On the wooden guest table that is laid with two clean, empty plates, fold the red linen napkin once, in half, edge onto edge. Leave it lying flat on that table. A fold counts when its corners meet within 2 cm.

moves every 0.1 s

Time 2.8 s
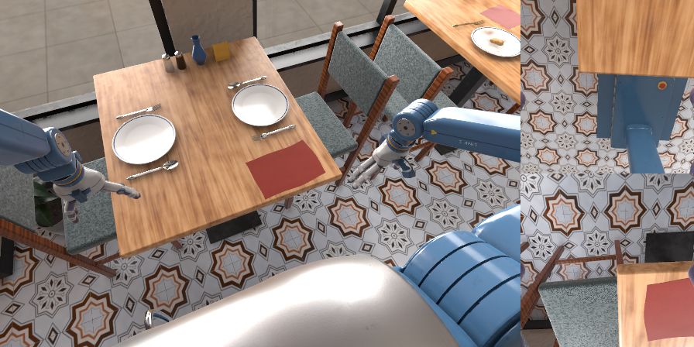C559 R581675352500600500408500462126t500425646i512574647m488574647e621575289 L399661320500600500592500538126t500575645i512426647m488426647e418532275

R506487476495500498500 L501499498
R516480489499492496500
R503489484499497500500
R503494485501495501500
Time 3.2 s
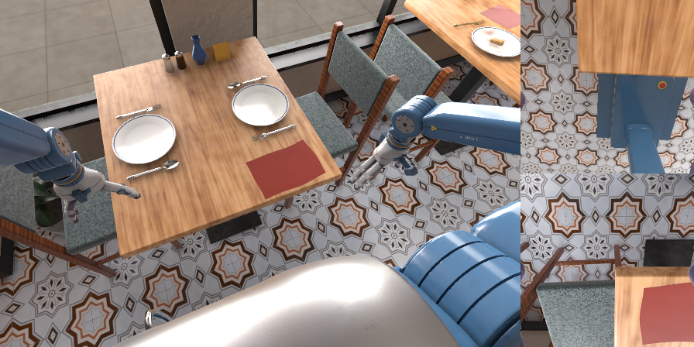C559 R580673350503600497409501458126t500425646i512574647m488574647e620571291 L399661320500600500592500538126t500575645i512426647m488426647e418532275

R504495489504488498500 L501498498
R508483507510468496500
R504491504508470496500
R503485509511460493500
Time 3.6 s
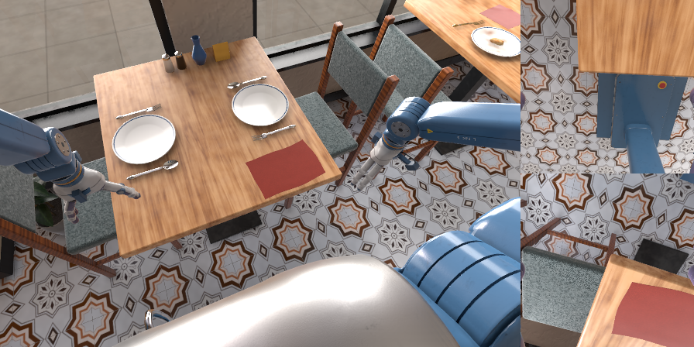C559 R579672356507599510431512429126t500425646i512574647m488574647e618568293 L399661320500600500592500538126t500575645i512426647m488426647e417532275

R497492505509461493500
R486482508512446491500
R486468521518434484500
R486459523518436484500
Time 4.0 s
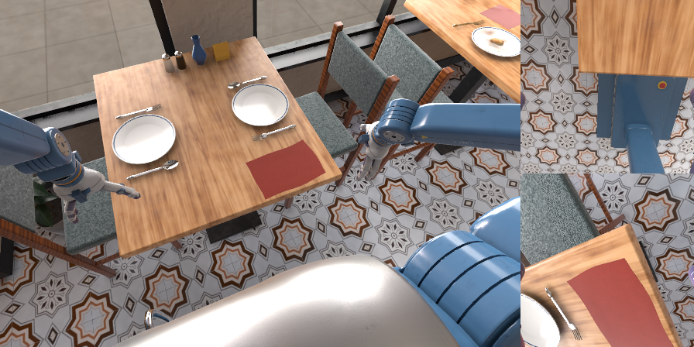C559 R570664367504593537510536407126t500425646i512574647m488574647e619567293 L400661320500600500592500538126t500575645i512426647m488426647e418532275

R492499493508453492500
R486511485505452492500
R478500495510440487500
R471485504514431482500
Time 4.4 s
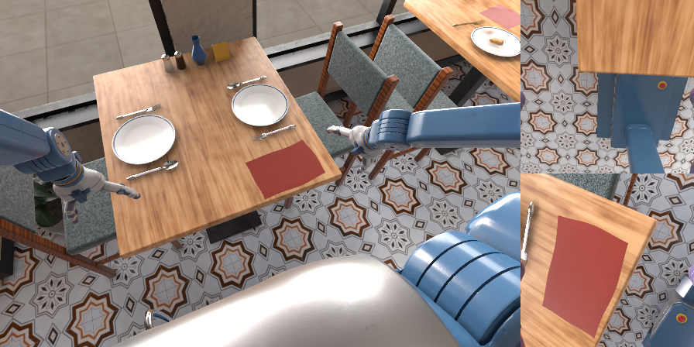C559 R558666369487589544577537448126t500425646i512574647m488574647e616564297 L399661320500600500592500538126t500575645i512426647m488426647e417532275

R471485504516428478500
R473485505517427476500
R476486505517429475500
R477486505518429474500
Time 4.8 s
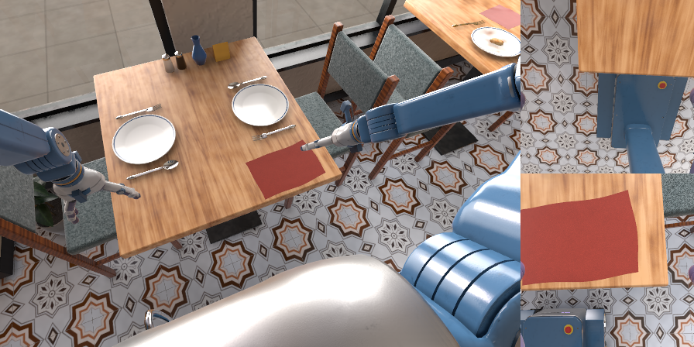C559 R543662372471585543587505549126t500425646i512574647m488574647e603550308 L399661320500600500592500538126t500575645i512426647m488426647e418532275

R478488503518429473500
R479490499518429474500
R481492495516430477500
R485492490512430480500
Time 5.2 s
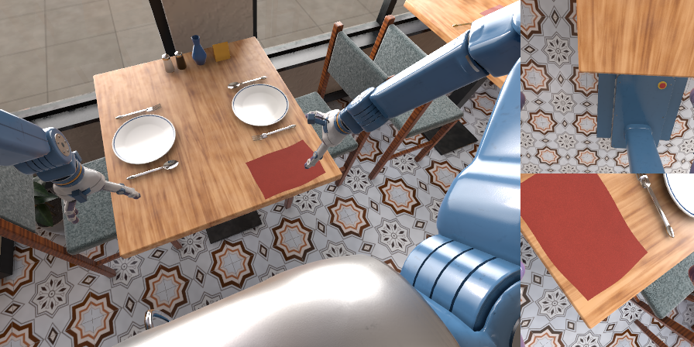C559 R532662372463588530499468595126t500425646i512574647m488574647e585541318 L400661320500600500592500538126t500575645i512426647m488426647e418532275

R493494487509433477500
R498497486509436475500
R498500487508440478500
R497500487506444481500
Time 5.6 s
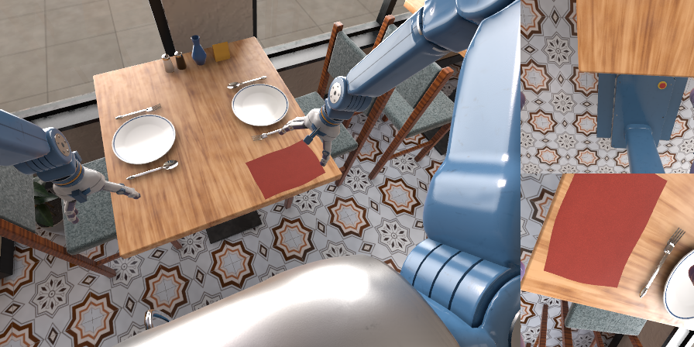C559 R527663368475596511417473549126t500425646i512574647m488574647e567536323 L399661320500600500592500538126t500575645i512426647m488426647e418532275

R499500489504449484500
R502501490502454486500
R503501492500460487500
R503501494500465488500
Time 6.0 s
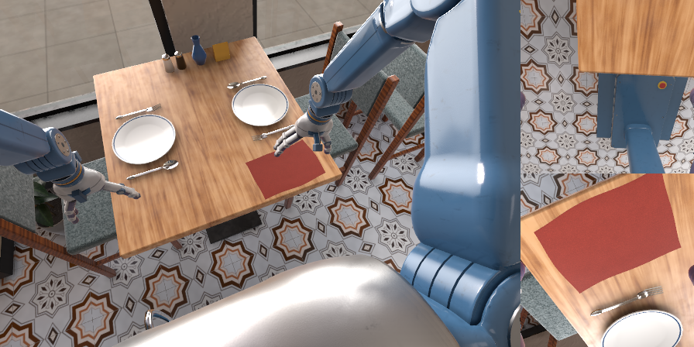C559 R526664365490600502401491487126t500425646i512574647m488574647e554534324 L399661320500600500592500538126t500575645i512426647m488426647e418532275

R503500495500472491500
R503499497500477493500
R504499497499485495500
R504499497499491496500
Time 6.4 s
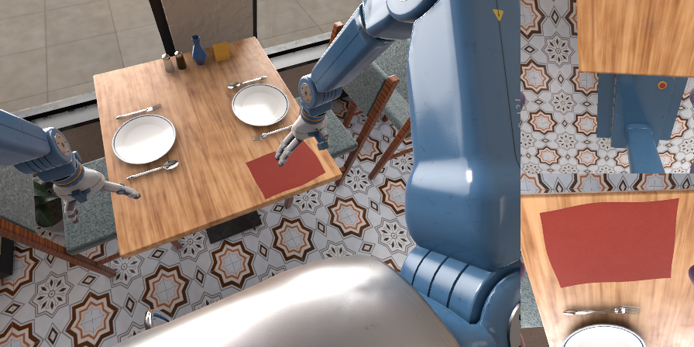C559 R527665365499600499409499458126t500425646i512574647m488574647e547534324 L399661320500600500592500538126t500575645i512426647m488426647e418532275

R504499497500496498500
R503499498
hold
hold
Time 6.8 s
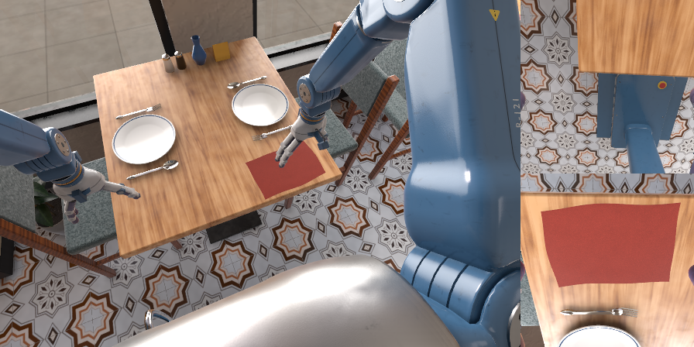C559 R527665365500600499410499456126t500425646i512574647m488574647e546534324 L399661320500600500592500538126t500575645i512426647m488426647e418532275

hold
hold
hold
R505498497
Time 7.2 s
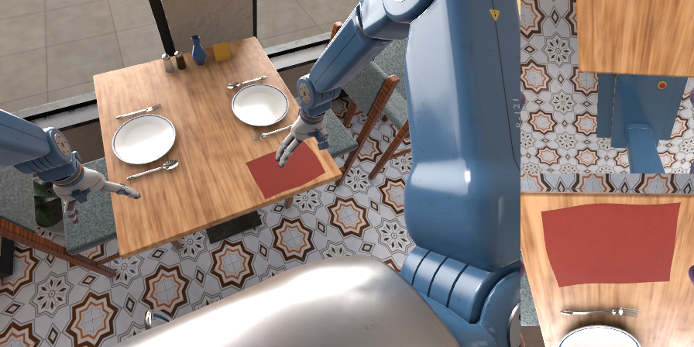C559 R527665365500600499410499456126t500425646i512574647m488574647e546534324 L399661320500600500592500538126t500575645i512426647m488426647e418532275

hold
R504498497
hold
hold
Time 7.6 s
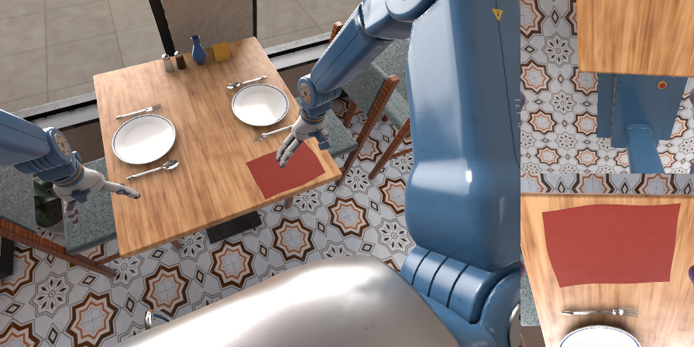C559 R527664364500600500410499456126t500425646i512574647m488574647e546534324 L399661320500600500592500538126t500575645i512426647m488426647e418532275

R502502500t500509500i500491500m500491500
R500506502t500512500i500488500m500488500
R499510504t500511500i500489500m500489500
R497512505t500508499i500490499m500490499
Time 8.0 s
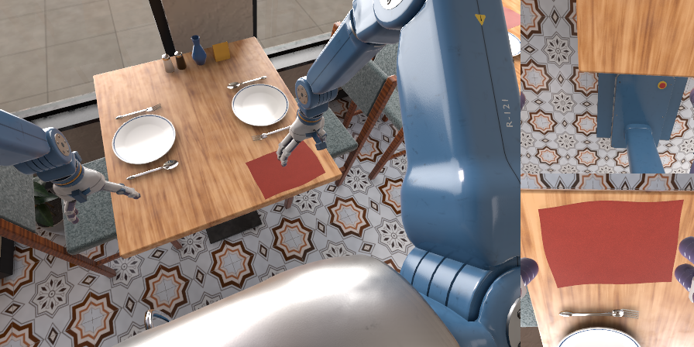C559 R526668366500600499410500456108t500437646i512562647m488562647e544537325 L399661320500600500592500538126t500575645i512426647m488426647e418532275

R497515505t500507500i500489500m500489500
R496516506t500506500i500489500m500489500
R496517507t500506500i500488500m500488500
R496518507t500507500i500489500m500489500
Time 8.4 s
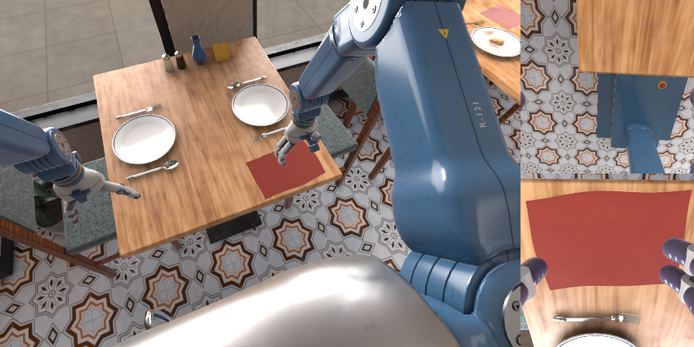C559 R523675370500600499410500456086t500445646i512548647m488548647e539544328 L399661320500600500592500538126t500575645i512426647m488426647e418532275

R496519507501499500500t500508500i500489500m500489500
R496519506t500508500i500489500m500489500
R496520506t500509500i500495500m500495500
R497520505t500509500i500495500m500495500
